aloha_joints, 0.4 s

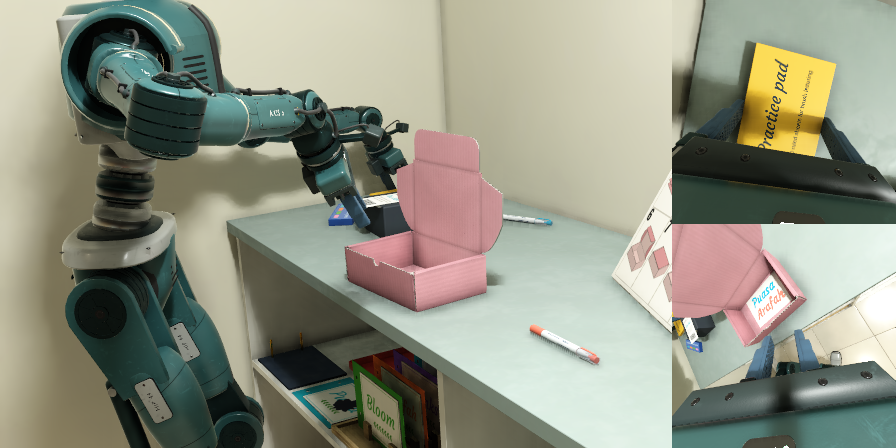R joints 70 71 -88 136 62 -51 70, 380 -169 982, 37 41 -83, 9 -91 -41, 30. L joints 23 45 3 52 40 -63 -3, 490 636 825, 37 18 -91, 43 -91 -1, 104. Torso joints 463. Base. Camera 377 -1607 1338, -2 97 -25, 100 0 -8
[0.409, 0.791, 0.051, 0.916, 0.697, -1.101, -0.045, 0.95, 1.227, 1.243, -1.536, 2.366, 1.077, -0.893, 1.214, 0.27, 0.463, 0.000, 0.000, 0.000]

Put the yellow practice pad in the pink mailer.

[0.290, 0.843, 0.114, 1.122, 0.727, -1.205, 0.037, 0.88, 1.227, 1.244, -1.537, 2.366, 1.077, -0.893, 1.214, 0.27, 0.463, 0.000, 0.000, 0.000]
